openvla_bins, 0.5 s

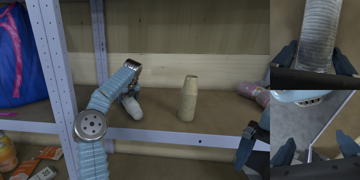R 236 152 223, 0 93 36, -62 -28 73, 94. L -42 59 772, -14 71 69, 94 -12 32, 82. Camera 368, 0 -93 -36

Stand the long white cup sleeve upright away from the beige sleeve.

128 128 128 128 128 128 255 128 128 128 128 128 128 185
